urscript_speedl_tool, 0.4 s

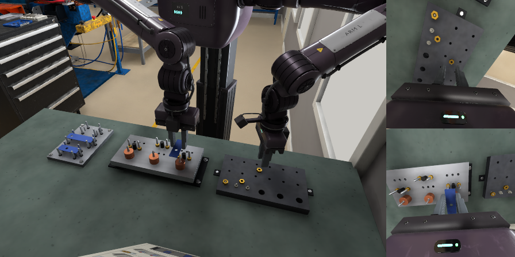R -43 458 518, 0 100 0, 96 0 -28, 24. L 205 493 488, 0 100 0, -2 0 100, 24. Base. Camera 571, 0 61 79, 100 0 0

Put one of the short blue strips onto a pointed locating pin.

speedl(in_tool([-0.006, 0.023, 0.031, -0.01, 0.00, -0.01]), a=5) # right
rq_move(254) # right
speedl(in_tool([0.000, 0.000, 0.000, 0.00, 0.00, 0.00]), a=5) # left
rq_move(200) # left
set_base([0.000, 0.000, 0.000])
